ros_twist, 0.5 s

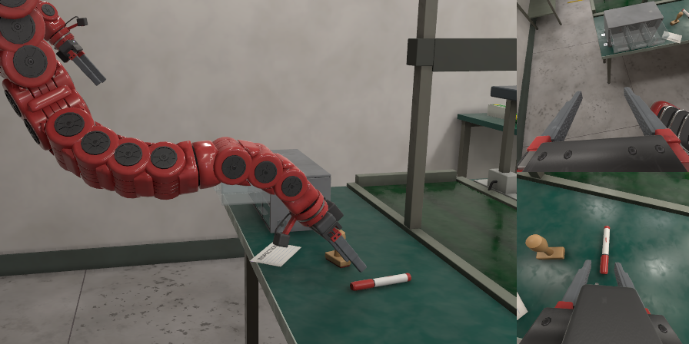R 509 -638 824, 51 -38 -77, -59 -81 0, 44. L 684 280 1127, 40 -49 -77, -78 -63 -1, 80. Camera -453 -1054 1265, 81 54 -24, 56 -83 0

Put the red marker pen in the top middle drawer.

right_twist: {linear: {x: 0.057, y: -0.059, z: -0.027}, angular: {x: -0.08, y: -0.11, z: 0.01}}
right_gripper: {position: 0.044}
left_twist: {linear: {x: 0.001, y: 0.000, z: 0.000}, angular: {x: 0.00, y: 0.00, z: 0.00}}
left_gripper: {position: 0.080}
